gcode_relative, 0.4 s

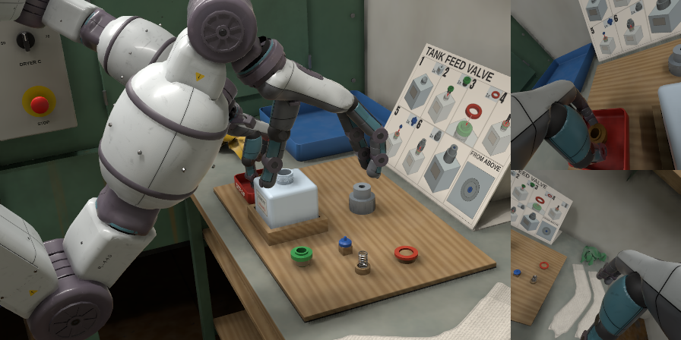R 601 -33 324, 1 0 -100, 100 0 1, 119, tips 21 -13 152, 30 130 154, 6 130 155. L 614 530 50, 0 -1 -100, -77 -63 1, 20, tips 22 -30 153, 23 -84 154, 9 -56 79. Base. Camera 388 -864 732, 13 89 -43, 98 -18 -7

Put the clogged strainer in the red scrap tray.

T2 G91 G1 X-0.2 Y0.0 Z-4.4 A0.0 B0.0 C0.0 S21.0
T2 M100 (thumb) -0.8 10.1 1.7
T2 M100 (index) -1.2 -9.9 1.9
